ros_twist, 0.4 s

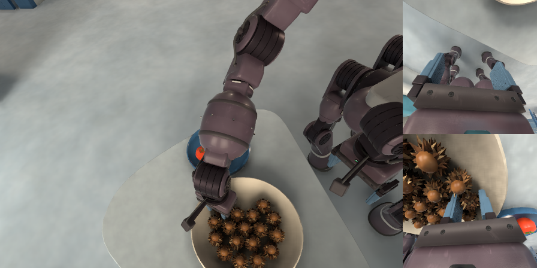R 727 -71 438, -1 0 -100, 49 -87 -1, 36. L 453 78 583, 0 0 -100, 0 -100 0, 94. Camera 804 179 1113, -18 -59 -78, -88 46 -15

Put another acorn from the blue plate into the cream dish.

right_twist: {linear: {x: 0.001, y: 0.000, z: 0.000}, angular: {x: 0.00, y: 0.00, z: 0.00}}
right_gripper: {position: 0.051}
left_twist: {linear: {x: 0.000, y: 0.000, z: 0.000}, angular: {x: 0.00, y: 0.00, z: 0.00}}
left_gripper: {position: 0.094}
